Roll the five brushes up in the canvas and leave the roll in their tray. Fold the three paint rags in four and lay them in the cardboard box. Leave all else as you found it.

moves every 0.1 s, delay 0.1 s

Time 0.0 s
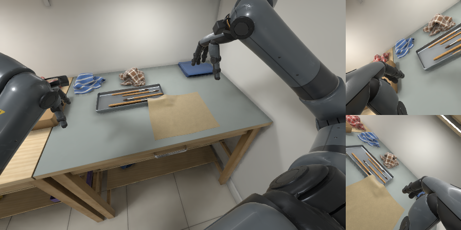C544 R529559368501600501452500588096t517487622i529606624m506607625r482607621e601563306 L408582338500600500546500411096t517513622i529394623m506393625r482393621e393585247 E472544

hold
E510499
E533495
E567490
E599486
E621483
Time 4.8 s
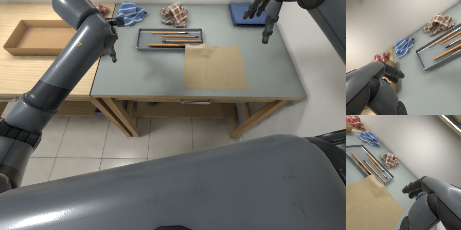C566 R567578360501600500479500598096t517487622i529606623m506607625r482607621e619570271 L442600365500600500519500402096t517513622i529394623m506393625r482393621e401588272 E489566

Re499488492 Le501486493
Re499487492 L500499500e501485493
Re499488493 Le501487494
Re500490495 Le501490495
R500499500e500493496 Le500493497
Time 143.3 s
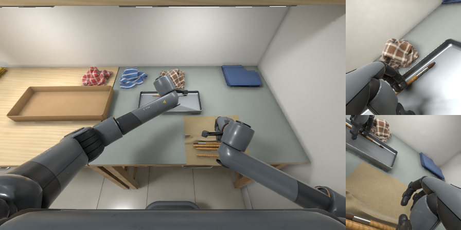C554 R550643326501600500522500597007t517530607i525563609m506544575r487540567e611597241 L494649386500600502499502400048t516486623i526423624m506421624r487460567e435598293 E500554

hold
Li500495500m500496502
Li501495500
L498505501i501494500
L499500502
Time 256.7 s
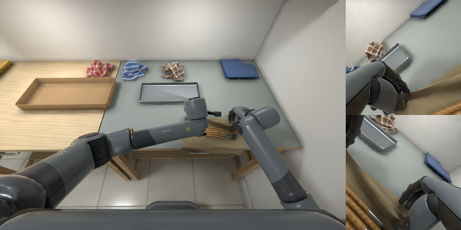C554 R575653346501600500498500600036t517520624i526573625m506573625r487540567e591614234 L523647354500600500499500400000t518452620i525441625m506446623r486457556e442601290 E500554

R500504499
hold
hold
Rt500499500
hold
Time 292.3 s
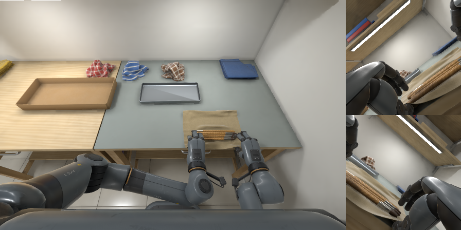C554 R573650321501576565499435576032t517521624i526569625m506569624r487540567e559605188 L525649320501574567500567426028t517475624i526431625m506431625r487459567e438611279 E500554

hold
Rt502525494 Lt499501500
hold
R500500503t502526493
R500499497
R499497497t502524493
Rt501515495 Lt500502500
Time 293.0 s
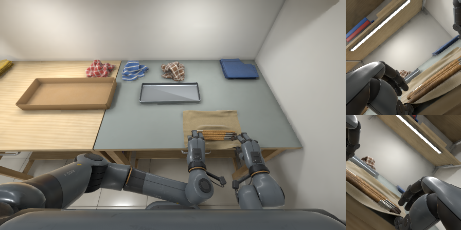C554 R573650318501575566499434575014t518538620i526569625m506569624r487540567e558604186 L524649320501574567499567426027t516475623i526431625m506431625r487459567e438610278 E500554

R500499500t499488504
Rt498481506 L501501501
R501500502t499483505 Lt500503501
R501500504t500490502 Lt500503501
R501500506 L500501500
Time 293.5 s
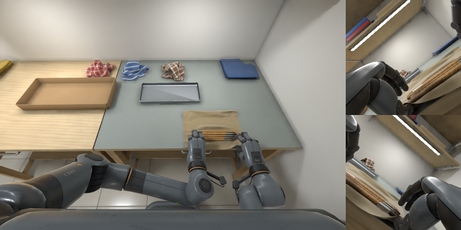C554 R573649319501574567498433574025t517527624i526569625m506569624r487540567e558604186 L525649320500574567500567426027t516474623i526431625m506431625r487459567e438610278 E500554

R500501506t500498500
R500501506 Lt501504501
R499501506
R500501504
R500500502 Lt501505501
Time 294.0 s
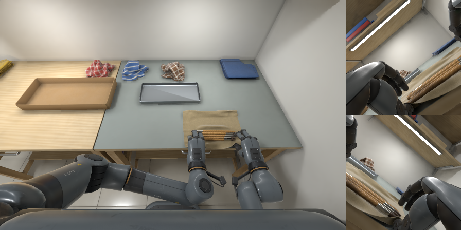C554 R573650322501574567498433574028t517525624i526569625m506569624r487540567e559606188 L525649320500574567500567426027t516474623i526431625m506431625r487459567e438610278 E500554

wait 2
Lt501506501
hold
Rt500501500i500499500 Lt501504501m500501500
R500501501498500500500t500503500r500500499 L500502501498500500500t501502500i500501500
R500501501494500500500t500507498i500497499m500497499r500500498 L500502502494500500500e498498503
R500501501491500500500t500502500i500499500m500499500r500500499 L500502503491500500500t501499500m500501500
R500502501490500500500t500507498i500496499m500497499r500500499 L501502504491500500500t501493499i500504499m500504499r500500498
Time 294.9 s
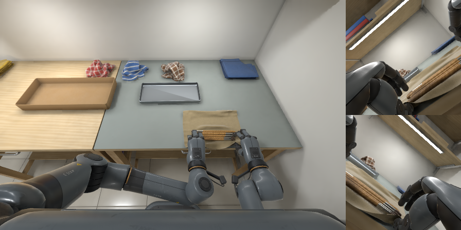C554 R573650322501577564498436577024t517528623i525568624m506569624r487540566e560606189 L524649320500577564500564423025t517473623i525432625m506432625r487459567e438610278 E500554

R500502502491500500500t500499501i500499501m500499501r500500501 L501502503491500500500t501484496i499508498m500508497r500500497
R500502502491500500500t500503500i500498500m500498500 L500502503491500500500t502475491i499513496m500512495r500500497
R500501501491500500500t501512497i500494499m500494499r500500498 L500501502491500500500t502478492i499511497m500511496r500500497
R500500500492500500500t500501500i500497500m500496500r500500501 L501500501492500500500t499511504i500496502m500497503r500500503
R500501500492500500500t500498501i500498500m500497501r500500501 L500500500492500500500t499509504i500497502m500496503r500500503
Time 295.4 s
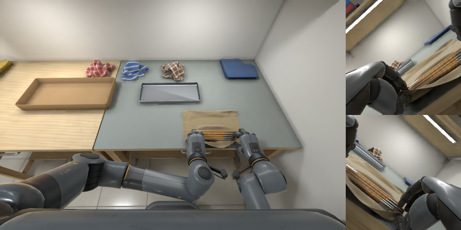C554 R573651322501587550498450587014t517534622i525564624m506565624r487540566e568606190 L525650321500587550499550413000t518454618i525441622m506444620r487459563e436610278 E500554

R500501500492500500500t500501500i500498500m500499500r500500501 L500500499492500500500t501496499i500505499m500503500r500500501
R500501500492500500500t500499501i500498500m500498500 L500501500492500500500t503477490i499513496m500512495r500500497
R500501500492500500500t500505499i500497500m500496499 L500501500492500500500i499512496e499498502
R500500500494500500500t501513496i499493498m500492497r500500497 L500501500494500500500t499509503i500496501m500495502r500500502
R499500499496500500500t500499500i500499500m500500501r500500501 L500501500496500500500t500499500i500503499m500499501r500500502
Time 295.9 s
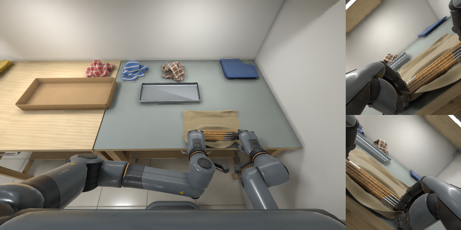C554 R573652322501593537498463593008t517535623i525560624m506560624r487540566e575606193 L525651321500593536499536407000t518455619i525442623m506447621r487459563e435610278 E500554

R499500499497500500500t500504499i500497499m500498500r500500499 L499502499497500500500t502486494i499509497m500506498r500500499
R500500499497500500500t499494503i500501501m500501502r500500502 L499502498498500500500t504474487i499515495m500513494
R501501499t499499502i500498501m500496501r500500501 L499503499498500500500t504475487i499514495r500500497
R500501499498500500500t500500502 L500503500497500500500i499515494m500511494r500500497
R500501499t500504500i500496500m500495500 Lt504475486i499516493
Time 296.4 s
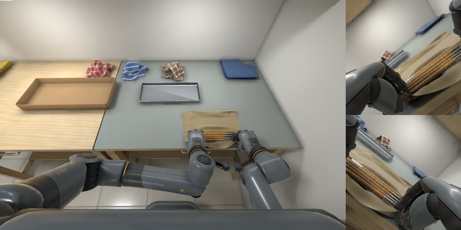C554 R573653321501595531498469595003t517537623i524557624m506557625r487540567e577606194 L525651320501595532500532405000t518455620i525442623m506448622r487460563e435610278 E500554

R500500500499500500500t500505500i500495500m500494500 L499504500499500501500i499516494m500511494r500500497
Rt500505500i500495500m500494500
Rt500506499i499494499 Lr500499497
Rt501512496i499493498m500494497r500500499 Lt504474486i499517493m500511494
Rt503527489i499485494m500487492r500500497
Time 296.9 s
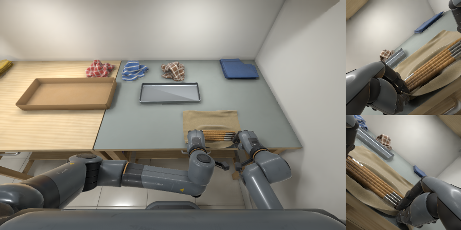C554 R573653320501595530498470595000t516539625i524554626m506551626r487540567e578606194 L525652320500596530499530404000t518455620i525442624m506448622r487459559e435610278 E500554

Rt506539480i498479490m500481488 Lr500499499
Rt506540479i498478490m500481488r500500497 Lm500512494
Rr500500497 Lt504474485r500499499
Rr500500497 Li499518493
Rr500500497 Lt504473485m500512493
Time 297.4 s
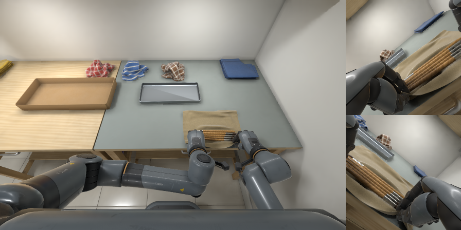C554 R573653320501596530498470596000t516541624i524553626m506549625r487540563e578606194 L525652320500595530499530405000t518454621i525442624m506449622r486458557e435610278 E500554

Rt507539479r500500497
L500499500
Rr500501498 L500499498i498518492
Rr500501498 L500499498
hold
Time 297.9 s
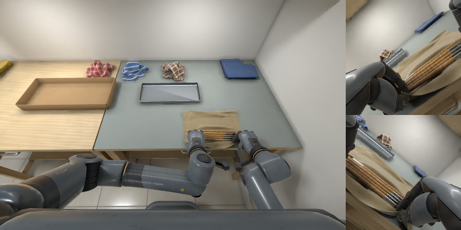C554 R573653320501596530498470596000t516541624i524552626m506549625r487541559e578606194 L525651320500595530499530405000t518455621i524442624m506449622r486457556e435610278 E500554

Rr500501499
hold
Rr500501499
L500499500
R500499501499500500500 L499497501499500500500
R500497503497500500500 L499496502497500500500
R501495504497500500500 L499495503497500500500
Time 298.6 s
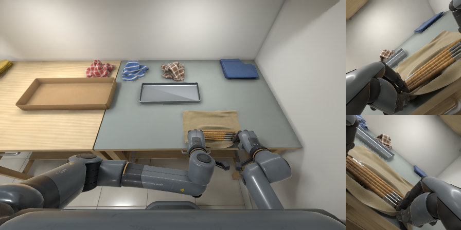C554 R573652321501596529498472596000t516541624i524552626m506549625r486542556e578606195 L524651320500596529499529404000t518455621i524442624m506449622r486457556e435610278 E500554

R501495504497500500500 L499495503497500500500
R500495503497500500500 L499495503497500500500
R500495503497500500500 L499496503497500500500
R501495504497500500500 L499496503497500500500
R501495504497500500500e511500509 L499496503497500500500
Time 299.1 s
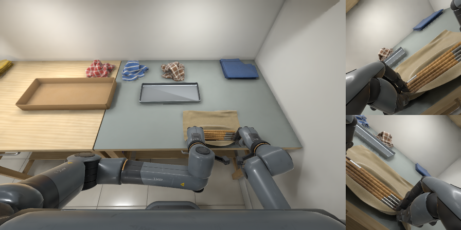C554 R573650322501597523498477597000t516541624i524553626m506549625r486542556e582607199 L524648321500597523499523403000t518454621i524442624m506449622r486457556e435610279 E500554

R501496504496500500500 L500496504496500500500
R500496505496500500500 L500496505496500500500
R500496506496500500500 L500496506496500500500
R499496506495500500500 L500497506495500500500
R500497506495500499500 L500497505495500500500
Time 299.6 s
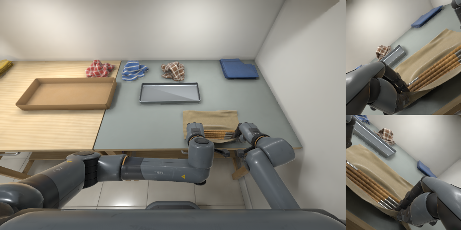C554 R573648325501599516498484599000t516541624i524552626m506549625r486542556e587608204 L524646324500599516499516401000t518454621i524442624m506449622r486457556e435609280 E500554

R500497506495500500500 L500496506496500500500
R501497505495500500500 L500496506496500500500e501496506
R500496505495500500500 L500497506495500500500
R500498506495500500500 L500498506495500500500
R500499507495500500500 L500499506495500500500
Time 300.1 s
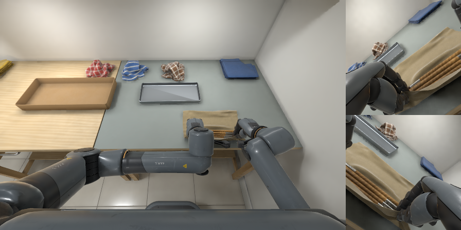C554 R573646327501600507498493600000t516542624i524552626m506549625r486542556e591609212 L524644326500600507499507400000t518454621i524442624m506449622r486457556e436608282 E500554

R500499507495500500500 L500499506494500500500
R500500507495500500500 L500500507494500500500
R500500507494500500500 L500500507495500500500
R500499506494500500500 L500499507495500500500
R500499506494500500500 L500499506494500500500
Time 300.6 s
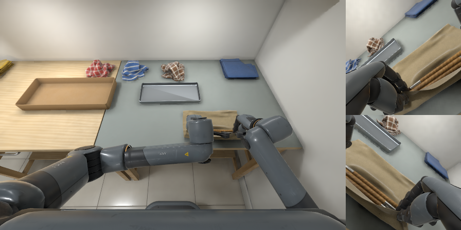C554 R574646330501600496499504600000t516542624i524553626m506549625r486542556e593610221 L524644330500600497499497400000t518454621i524442624m506449622r486457556e437607283 E500554

R500499507495500500500 L500500506494500500500
R500499507495500500500 L500500507495500500500
R500499506495500500500 L499499507495500500500
R499500504496500500500
L500500501
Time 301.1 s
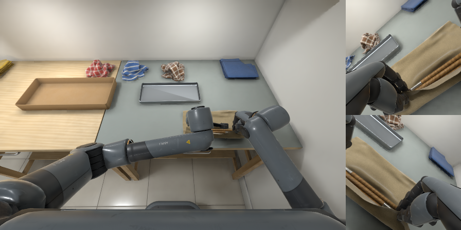C554 R573646333501599487498513599000t516542624i524553626m506549625r486542556e595611229 L524644333500599487499487401000t518454621i524442624m506449622r486457556e439606285 E500554

hold
R500499499
hold
hold
hold
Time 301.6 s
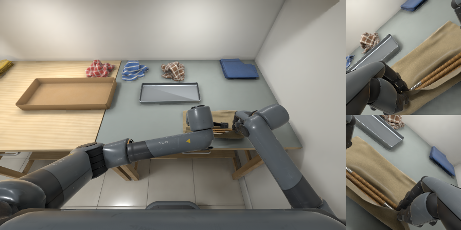C554 R573646333501599486498514599000t516542624i524553626m506549625r486542556e595611231 L524644333500599487499487401000t518454621i524442624m506449622r486457556e440606285 E500554

hold
hold
hold
hold
hold
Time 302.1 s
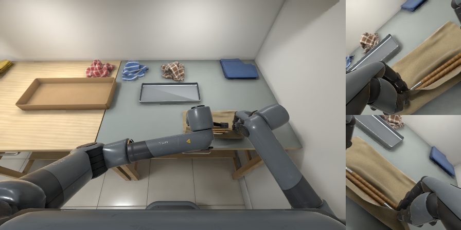C554 R573646333501599486498514599000t516542624i524553626m506549625r486542556e595611231 L524644333500599487499487401000t518454621i524442624m506449622r486457556e440606285 E500554

hold
R500500502498500500500 L499500502497500500500
R500500505495500500500 L499500505494500500500
R501500507493500500500 L499500506493500500500
R502501507493500500500 L499500506493500500500
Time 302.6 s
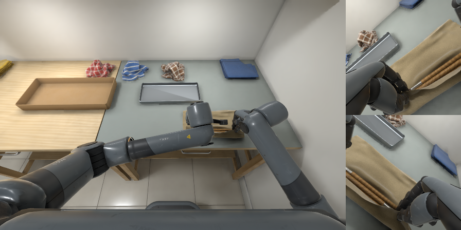C554 R573646334501598482498518598000t516542624i524553626m506549625r486542556e595611234 L524644334500598481499481402000t518454621i524442624m506449622r486457556e440605286 E500554

R501500505493500500500 L499501505493500500500e501494508
R501500504494500500500 L499501504494500500500e500491510
R501500505494500499500 L498501505494500500500e500491510
R501500505493500499500 L499500505494500500500e500491509
R501500505493500500500 L499500505493500500500e501491510
